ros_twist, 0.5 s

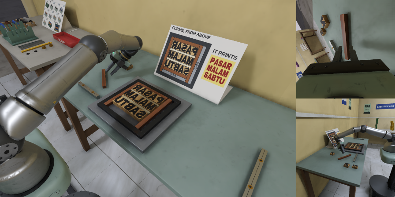R 594 274 53, -58 42 -70, 57 -40 -72, 23. Base. Camera 112 -468 587, 56 51 -66, 67 -74 -1

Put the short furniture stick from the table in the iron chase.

twist: {linear: {x: -0.059, y: 0.039, z: 0.001}, angular: {x: -0.64, y: -0.90, z: -0.01}}
gripper: {position: 0.032}
cmd_vel: {linear: {x: 0.000, y: 0.000}, angular: {z: 0.000}}
